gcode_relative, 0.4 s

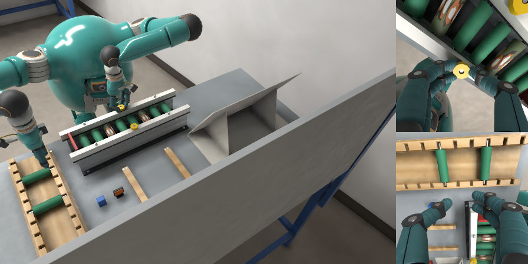R 482 -332 184, 1 0 -100, -100 0 -1, 32, tips 0 -25 145, 12 24 146, -12 24 146. L 337 -11 128, -1 0 -100, 57 -82 -1, 17, tips 0 19 144, 12 -16 146, -12 -15 145. Base. Camera 1207 -290 984, -52 40 -75, 56 82 5

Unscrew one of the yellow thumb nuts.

T1 G91 G1 X0.0 Y0.0 Z0.0 A0.0 B0.0 C0.0 S32.4
T2 G91 G1 X0.4 Y0.5 Z0.2 A0.3 B-0.6 C51.8 S2.1
